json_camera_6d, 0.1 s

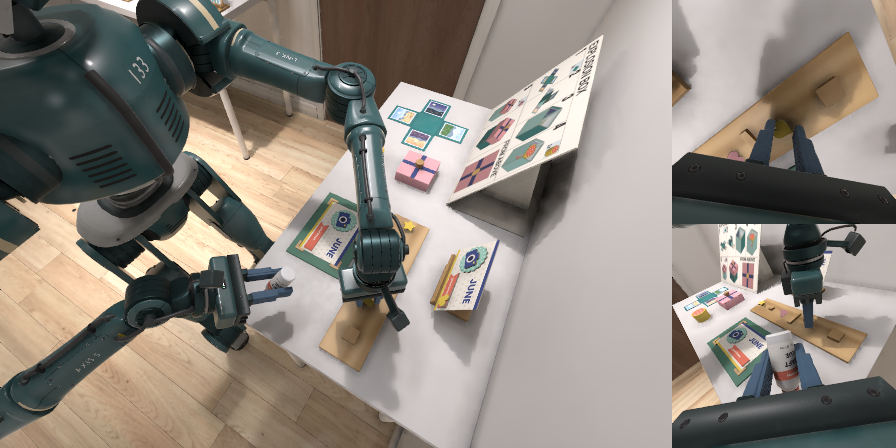R -98 107 563, 86 -4 51, 34 79 -51, 29. L 64 151 616, 2 54 84, -99 15 -8, 25. Base. Camera 634, -2 -54 -84
{"right": {"position": [-0.098, 0.107, 0.563], "rotation": [0.383, -0.616, -0.688, 0.341, 0.787, -0.514], "gripper": 0.029}, "left": {"position": [0.064, 0.151, 0.616], "rotation": [0.165, 0.830, -0.533, -0.986, 0.148, -0.076], "gripper": 0.025}, "base": [0.000, 0.000, 0.000]}

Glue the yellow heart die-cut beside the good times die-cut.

{"right": {"position": [-0.099, 0.107, 0.563], "rotation": [0.381, -0.616, -0.689, 0.341, 0.787, -0.515], "gripper": 0.027}, "left": {"position": [0.064, 0.140, 0.599], "rotation": [0.148, 0.832, -0.534, -0.989, 0.133, -0.066], "gripper": 0.024}, "base": [0.000, 0.000, 0.000]}
